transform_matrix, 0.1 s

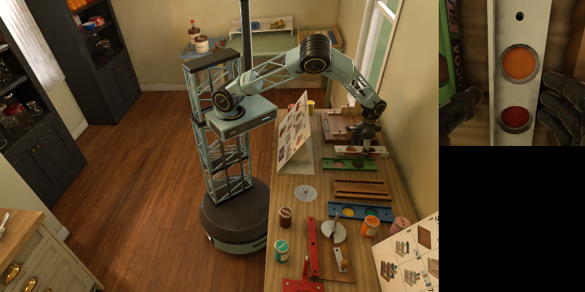R 509 535 30, 0 0 -100, -78 62 0, 83, tips 0 -54 176, 30 51 178, 0 52 178, -30 52 178. Base. Camera 1201 -566 1084, -71 29 -64, 47 87 -12
matrix: -0.620 -0.784 -0.002 0.509 -0.784 0.620 0.000 0.535 0.001 0.002 -1.000 0.030; gripper: 0.083; thumb: 0.000 -0.054 0.176; index: 0.030 0.051 0.178; middle: 0.000 0.052 0.178; ring: -0.030 0.052 0.178
base: 0.000 0.000 0.000

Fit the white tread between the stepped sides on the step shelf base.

matrix: -0.619 -0.785 0.000 0.510 -0.785 0.619 0.003 0.536 -0.003 0.002 -1.000 0.022; index: 0.030 0.052 0.178; ring: -0.030 0.053 0.178
